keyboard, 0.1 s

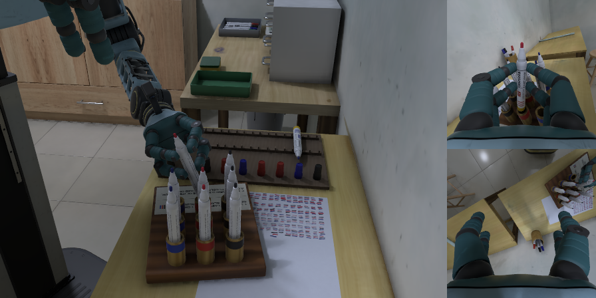R -151 104 292, 0 100 0, 55 0 84, 112, tips 19 -66 131, 19 66 131, -19 66 131, -19 -66 131. L -58 340 539, 39 0 -92, -88 31 -37, 11, tips 19 14 130, 19 -13 131, -19 -14 131, -19 14 131. Base. Camera 1241, 0 51 86, 100 0 0

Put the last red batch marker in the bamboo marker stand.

L> d1 f1 w1 j1 x11
